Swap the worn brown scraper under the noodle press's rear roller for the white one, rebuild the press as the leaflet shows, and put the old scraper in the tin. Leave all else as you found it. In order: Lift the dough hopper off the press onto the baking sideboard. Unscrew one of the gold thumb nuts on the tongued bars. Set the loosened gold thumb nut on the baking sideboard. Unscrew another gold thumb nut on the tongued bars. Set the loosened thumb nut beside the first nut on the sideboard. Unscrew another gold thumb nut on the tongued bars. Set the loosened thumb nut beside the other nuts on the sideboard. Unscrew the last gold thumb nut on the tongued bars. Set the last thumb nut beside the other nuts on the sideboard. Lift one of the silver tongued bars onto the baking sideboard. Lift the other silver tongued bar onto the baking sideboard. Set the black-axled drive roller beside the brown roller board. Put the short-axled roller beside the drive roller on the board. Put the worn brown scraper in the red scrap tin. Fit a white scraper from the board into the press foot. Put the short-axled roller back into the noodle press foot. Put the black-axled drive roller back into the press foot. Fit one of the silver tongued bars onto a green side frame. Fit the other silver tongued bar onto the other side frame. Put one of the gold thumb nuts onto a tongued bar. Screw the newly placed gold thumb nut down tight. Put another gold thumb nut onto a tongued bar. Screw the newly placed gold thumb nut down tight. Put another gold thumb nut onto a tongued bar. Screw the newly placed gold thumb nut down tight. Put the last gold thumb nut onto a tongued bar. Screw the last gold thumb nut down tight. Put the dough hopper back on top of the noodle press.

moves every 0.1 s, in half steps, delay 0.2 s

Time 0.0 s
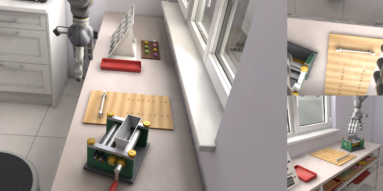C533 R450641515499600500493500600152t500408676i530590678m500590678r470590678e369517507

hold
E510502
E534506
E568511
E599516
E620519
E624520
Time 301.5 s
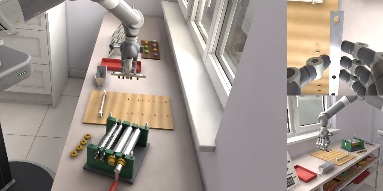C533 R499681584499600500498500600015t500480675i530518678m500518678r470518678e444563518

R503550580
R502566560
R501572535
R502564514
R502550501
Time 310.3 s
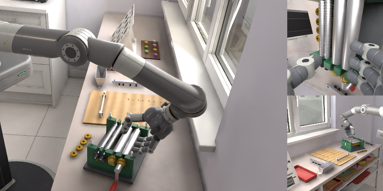C533 R508674449439576520573565478048t500463675i530534678m500534678r470535678e459595459

R500534500
R500542500
R500536500
R500526500
R502514499
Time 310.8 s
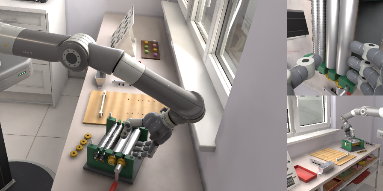C533 R508682449438576520573565478048t500463675i530534678m500534678r470535678e459602459

hold
hold
hold
R500502500
R500504500
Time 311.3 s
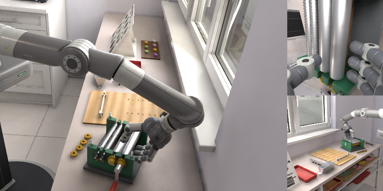C533 R508685449439576520573564478048t500463675i530534678m500534678r470535678e459604459

R498506501
R498508501
R501508502
R500508500
R498506501
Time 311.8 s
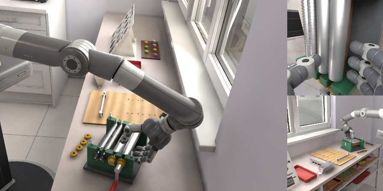C533 R508687449439576520573565478048t500463675i530534678m500534678r470535678e459606459

hold
hold
Rt500503500i500496500m500496500r500496500
Rt500504500i500495500m500495500
Ri500495500r500496500
Rt500504500i500495500m500496500r500496500
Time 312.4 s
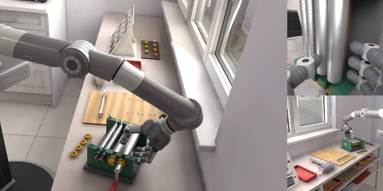C533 R508687449439576520573564478043t500465675i530532678m500532678r470532678e459606459

Rt500504500i500495500m500496500r500496500
Ri500495500m500496500r500496500
Rt500504500i500495500m500496500r500496500
Ri500495500m500496500r500496500
Rt500504501i500499500m500496501r500496501
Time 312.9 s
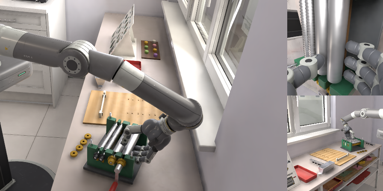C533 R508687449439576520573564478033t500470675i530526678m500526678r470527678e459605459

Ri500501499m500495500r500496500
Rt500504500m500501500r500495500
Rt500505500r500500499
Rt500501499m500498499r500499499
R500500500t500511496i500494499m500491498r500493498
Rt500521491i500488497m500485495r500486496
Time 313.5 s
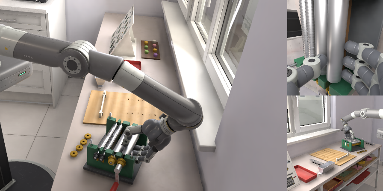C533 R508687449439576520573564478027t500475676i530525678m500525678r470524678e459605459

Rt500529487i500484495m500481494r500482494
hold
hold
hold
hold
hold
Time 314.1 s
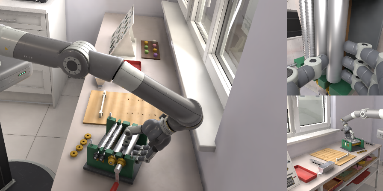C533 R508687449439576520573564478022t500477675i530522677m500522678r470522678e459606459

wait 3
R498500501
R498498501
R498496501
R498494501
R498492501t500524489m500482493
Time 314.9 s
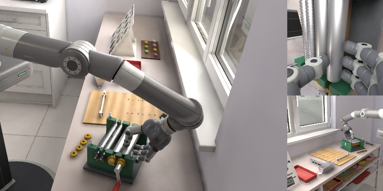C533 R508687449439576520573564478020t500479674i530522677m500522678r470522678e459605459

R498492501
R494498502t500513495i500490498m500487496r500488497
R492500502t500507498i500493498m500489497r500491498
Rt500502500i500495499m500491498r500493498
Rt500498501i500496499m500493498r500495498
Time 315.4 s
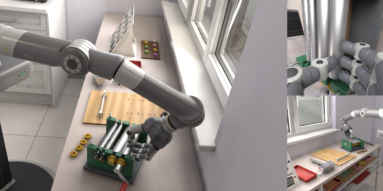C533 R509685449439577519574564478003t500492669i530518677m500518677r470518677e459604459

Rt500495503i500499500m500495499r500497499
Rt500491504i500501501m500497500r500499500
Rt500490504i500502501m500499500r500499500
Rr500499500
hold
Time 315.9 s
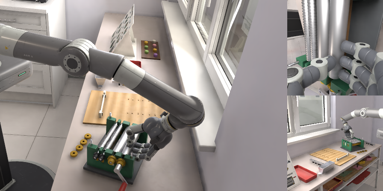C533 R509685449439577519574564478009t500487672i530520677m500519678r470519678e459604459

Rm500497499
R500500500500500500500
hold
Rt500501500i500499499m500496499r500497499
Rr500498500
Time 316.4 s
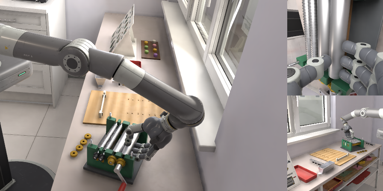C533 R509685449439577519574564478015t500481674i530521678m500519678r470519678e459605459

hold
R496498501i500499500
hold
hold
hold
hold
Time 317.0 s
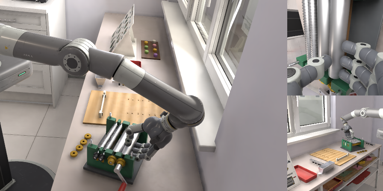C533 R509685449439577519574564478014t500482674i530520677m500519678r470519678e459604459

R498500501
hold
hold
Rr500498499
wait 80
Rt500496501i500502500m500501500r500502500
Rt500479503i500510500m500510500r500510500
Rt500476503i500508498m500508498r500508498
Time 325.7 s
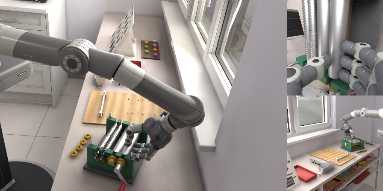C533 R509685449439577519574564478014t500482674i530520677m500519678r470519678e459604459

Rt500477502i500510499m500507498r500508498
Rt500478500i500512501m500511500r500512501
Rt500481499i500511502m500512502r500512502
hold
Rt500492499
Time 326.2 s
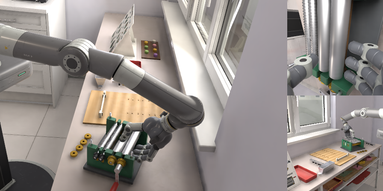C533 R509685449439577519574564478064t500449677i530537678m500536678r470536678e459604459

Ri500501500
hold
hold
R498502501
R496504501
R494506502
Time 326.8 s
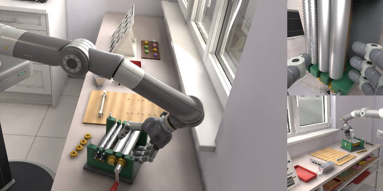C533 R509685449439577519574564478072t500443676i530539678m500538678r470538678e459604459

R494508502
R496510501
R496508501
R494508502
R494508502
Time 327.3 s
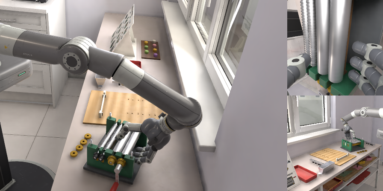C533 R507687449439577519574564478072t500443676i530539678m500538678r470538678e459602459

R496508501
R496508501
R496506501
hold
hold
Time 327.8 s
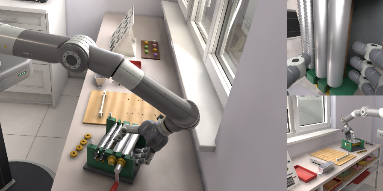C533 R506689450439577519574564478072t500443676i530539678m500538678r470538678e459601459

Ri500489500m500488500r500488500
hold
Ri500489501m500488500r500489500
Ri500493500r500494500
hold
Rm500497499
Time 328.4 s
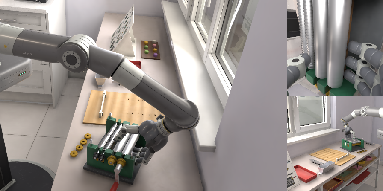C533 R506689450439577519574564478060t500443676i530528678m500527679r470527678e459601459

Rm500497499
Ri500497499m500496498r500498499
Ri500496499m500496498r500497499
Ri500496499r500496499
Ri500496500
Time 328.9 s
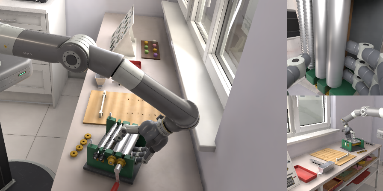C533 R506689450439577519574564478058t500443676i530525678m500524678r470525678e459601459

Rm500497500
Rr500498500
R498496501m500498501
R498494501i500498499r500499500
R498492501
hold
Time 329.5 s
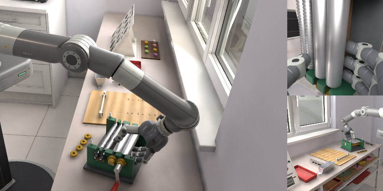C533 R506689450439577519574564478058t500443676i530524679m500525679r470524678e459600459

R498494501
hold
hold
hold
hold
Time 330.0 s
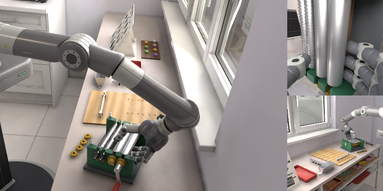C533 R506689450439577519574564478059t500443676i530526679m500526679r470526679e459600459

hold
R498496501
R498494501
R498492501
R498492501
hold
Ri500496499m500497498
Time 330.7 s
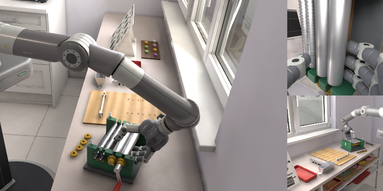C533 R506688450439577519574564478060t500443676i530527679m500527680r470527679e459599459

Ri500494498m500496497r500494498
R496496501i500492497r500493497
Ri500490496m500494497r500491496
Ri500489496m500492497r500490496
Ri500488496m500491497r500489496
